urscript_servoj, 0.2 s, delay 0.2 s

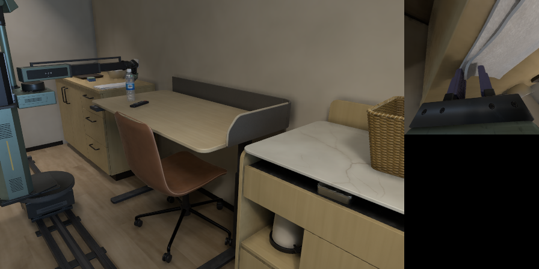R joints -6 210 210 25 -87 -38, 868 158 455, 1 42 -91, -69 66 30, 28. Torso joints 586. Base. Camera -420 -2339 915, 61 72 -33, 76 -65 0
servoj([-0.0984, 0.210, 0.210, 0.4326, -1.5188, -0.6694])
rq_move(180)
set_torso([0.586])
set_base([0.000, 0.000, 0.0000])

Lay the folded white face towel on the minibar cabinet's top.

set_torso([0.609])
